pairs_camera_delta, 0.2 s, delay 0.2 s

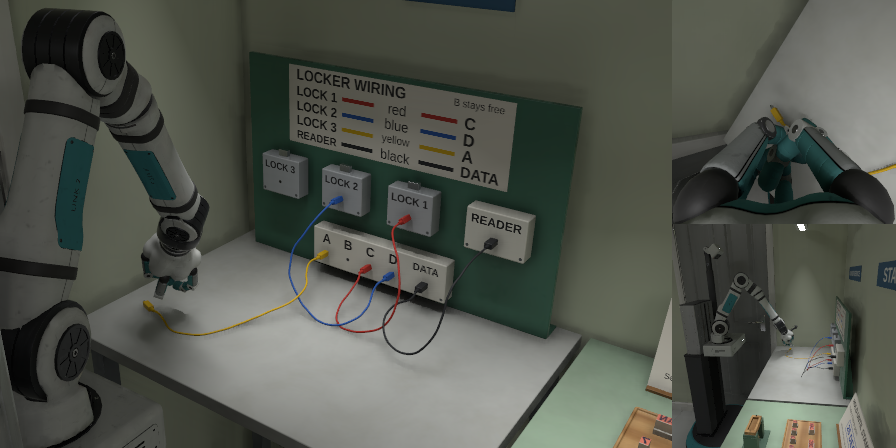R -333 102 1483, -31 46 83, 41 85 -32, 33, tips 0 20 122, -21 6 83, 16 21 147, -16 22 147, 11 14 100. Base. Camera 788, 1 -91 -41

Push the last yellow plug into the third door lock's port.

position x=-35 y=+18 z=+19 rotation rx=+0.5 ry=-6.0 rz=+0.1 grip=+5 thumb thumb_x=+0 thumb_y=+7 thumb_z=-12 index index_x=+1 index_y=+1 index_z=+9 middle middle_x=+0 middle_y=+0 middle_z=+0 ring ring_x=+0 ring_y=+0 ring_z=+0 little little_x=+6 little_y=-4 little_z=-5
